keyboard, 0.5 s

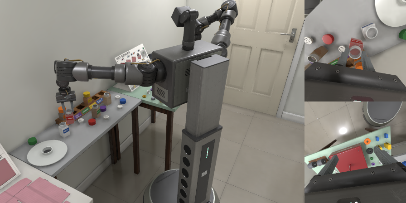R 301 734 1793, 0 100 0, -59 0 -81, 110. L -515 856 1342, 0 100 0, -96 0 -27, 37. Base. Camera 996, 0 51 86, 100 0 0

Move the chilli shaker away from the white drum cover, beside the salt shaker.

L> d5 f38 s3 x14
